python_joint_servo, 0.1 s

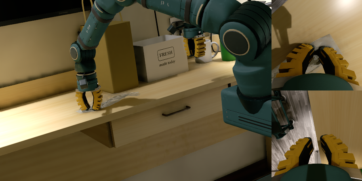R joints -52 58 -52 96 30 50 84, 560 -30 122, 0 0 -100, 100 0 0, 18. L joints 12 56 -13 70 -13 47 129, 647 375 13, 2 2 -100, 65 76 3, 13. Torso joints 21. Camera -754 952 444, 85 -46 -26, -50 -85 -14
right.servo_j([-0.903, 1.013, -0.901, 1.678, 0.524, 0.866, 1.465])
right.gripper.move(0.018)
left.servo_j([0.208, 0.982, -0.221, 1.220, -0.224, 0.827, 2.248])
left.gripper.move(0.013)
torso.move(0.021)

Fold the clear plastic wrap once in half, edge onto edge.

right.servo_j([-0.902, 1.014, -0.901, 1.676, 0.523, 0.867, 1.466])
right.gripper.move(0.016)
left.servo_j([0.210, 0.986, -0.221, 1.218, -0.225, 0.824, 2.246])
left.gripper.move(0.011)
